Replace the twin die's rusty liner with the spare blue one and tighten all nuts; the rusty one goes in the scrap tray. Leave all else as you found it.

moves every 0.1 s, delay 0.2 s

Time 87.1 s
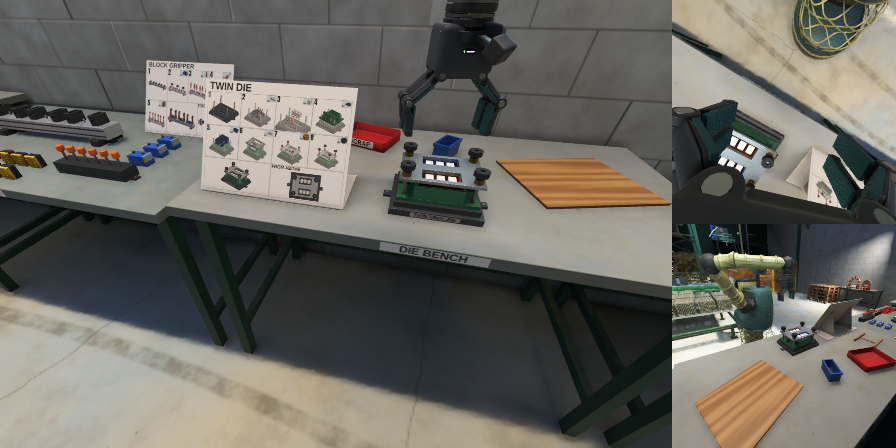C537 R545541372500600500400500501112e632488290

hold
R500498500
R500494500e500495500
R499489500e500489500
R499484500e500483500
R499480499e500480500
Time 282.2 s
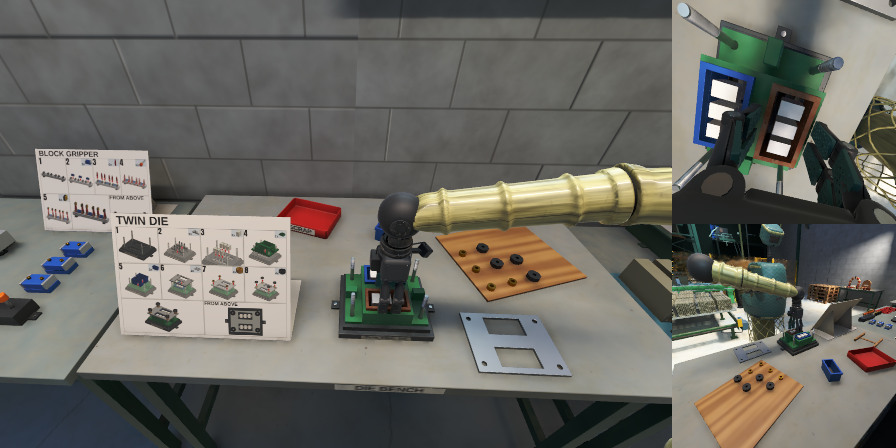C537 R531638363500600500494500400065e641549328

R500500500500500500480
hold
hold
hold
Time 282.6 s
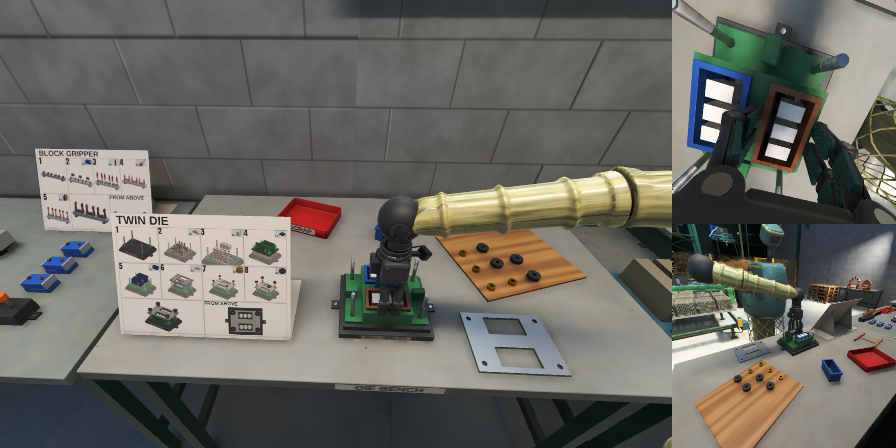C537 R531638363500600500494500400059e641549328

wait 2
R500493500
R500485500
R499477500
R499474499
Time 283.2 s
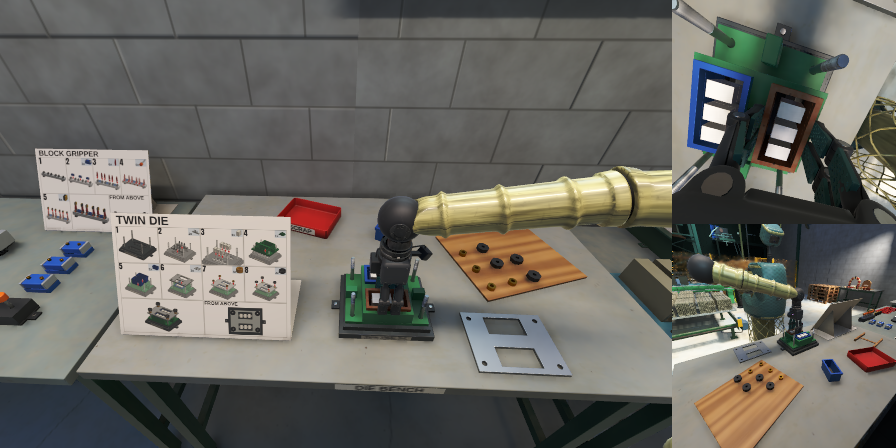C538 R531636363500600500494500400059e642548328

R499471500e501490495
R499471500
R500472500
R499472500
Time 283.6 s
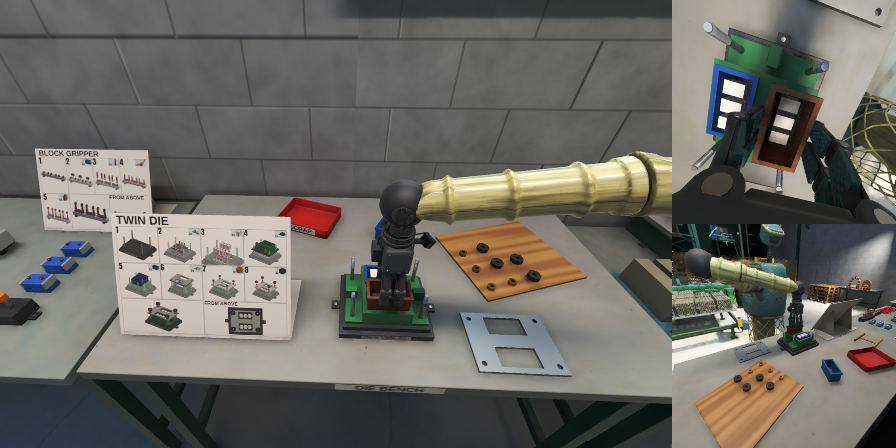C537 R531625363500600500494500400059e642543325

R498470502e499489496
R496469507e496489499
R490474518500502500500e487489507
R483482529500503500500e479490515
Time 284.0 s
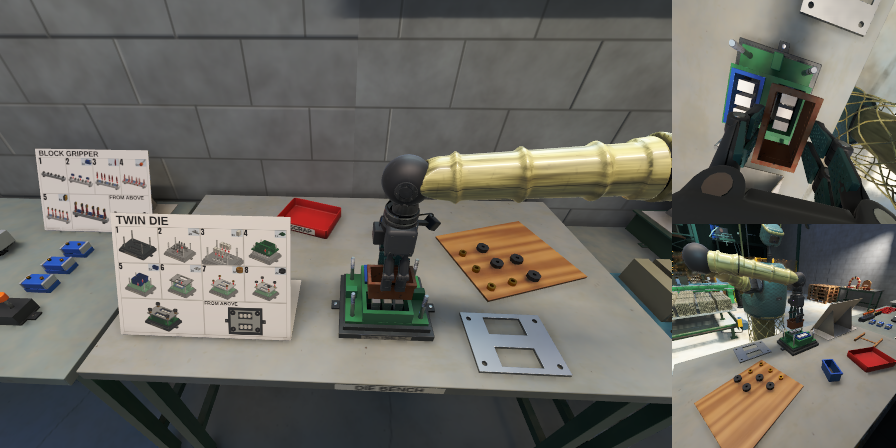C537 R530613364500600500494500400059e642538324

R477491541500504500500e471494523
R473496549500504500500e464497528
R471498553501505500500e461499529
R471499553501505500500e460500528
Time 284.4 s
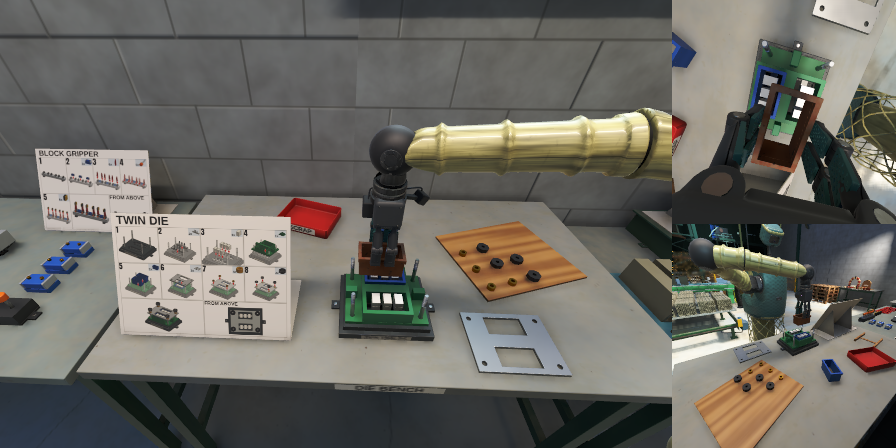C537 R522608381500600499488499401059e630535333

R471498553501505500500e460501526
R471499553501505500500e459503525
R471502553502505500500e458506524
R471505552502505500500e456507523
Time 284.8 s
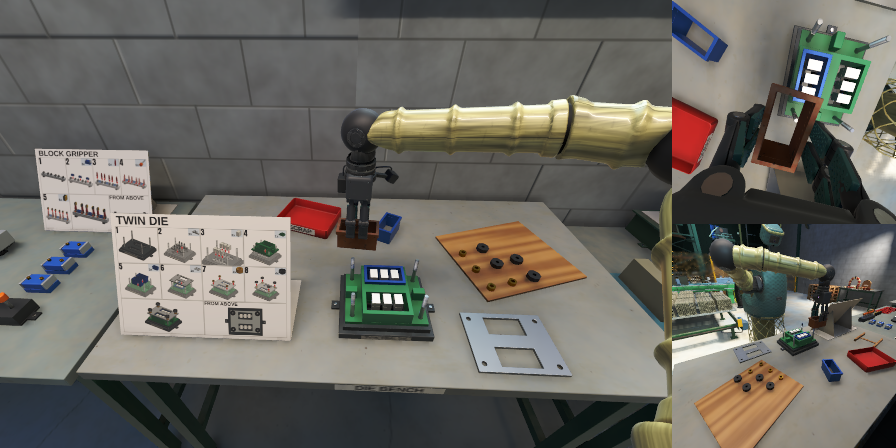C537 R512608401500600499482499402059e613536345

R472509551501505500500e455510522
R472512551501505500500e454514521
R473516551501505500500e452517520
R473518551502505500500e450518518
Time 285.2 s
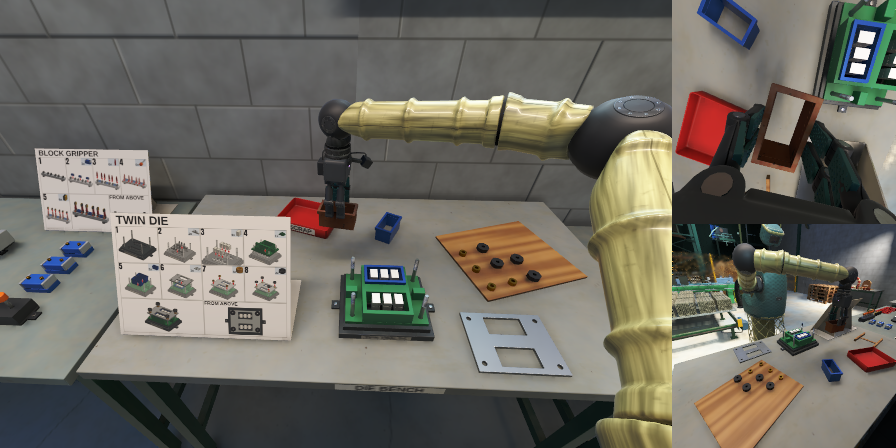C537 R499612427500600499474499404059e593541355

R473518550502505500500e447521517
R473518549502505500500e444524515
R474520548502505500500e442527512
R476523544502505500500
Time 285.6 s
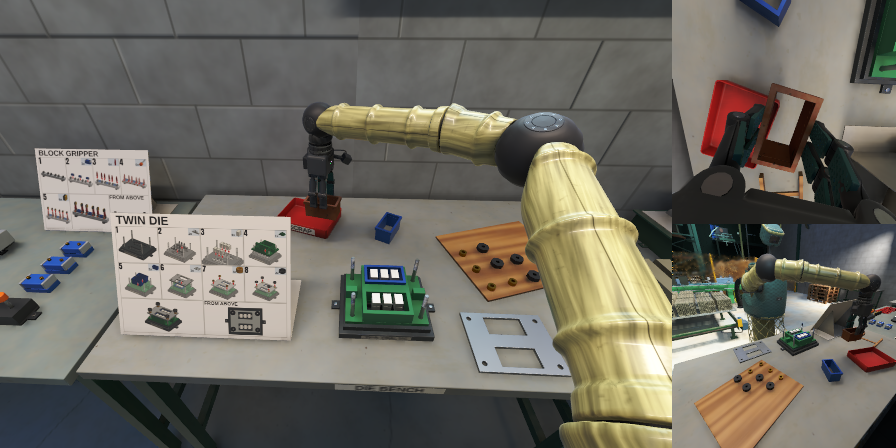C537 R488621449500600499467499406059e570551363

R483529531
R490533518501502500500
R497529508
R500521503
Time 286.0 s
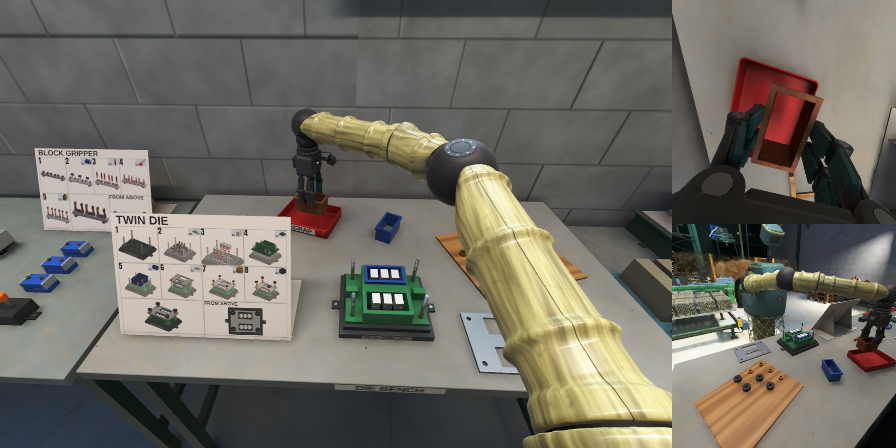C538 R480633463500600499462499407059e550563366

R501517500e501511501
R500516499e501512501
R500515499
R500512499
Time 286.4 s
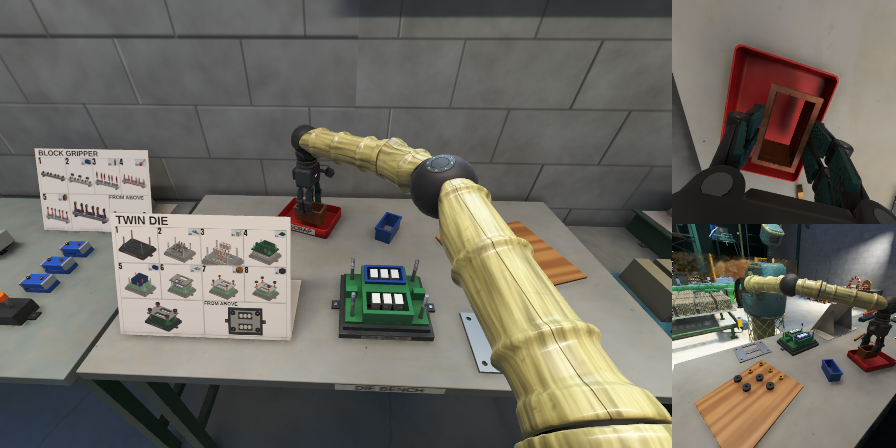C537 R480643464500600500462500408059e549568367

R500505499
R500501499501500500515
hold
hold
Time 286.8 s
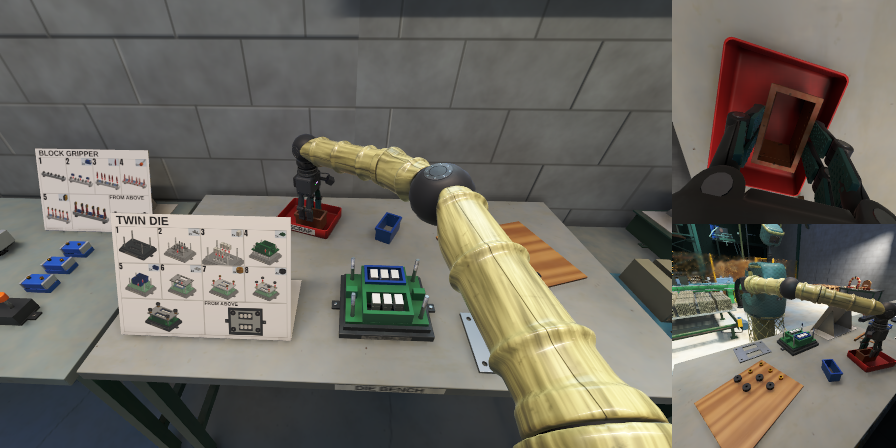C537 R480646464500600500462500408059e549570367

hold
hold
hold
R500493500
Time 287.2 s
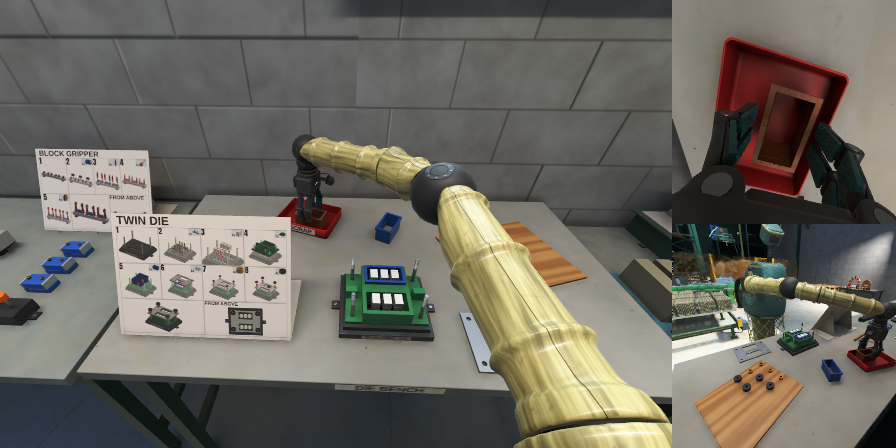C537 R480646464500600500462500408074e549570367

R500485500
R504477499500497500500
R511475497500493500500
R525483494499486500500e530489499
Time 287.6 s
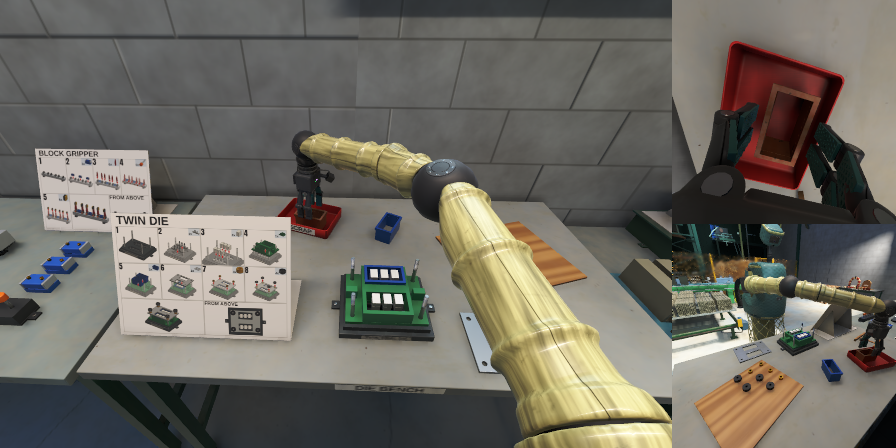C537 R481641464500600501463501407074e550566367

R538492492499478500500e544493498
R548497491500471500500e554494496
R554497489500467500500e559495493
R557498487499466500500
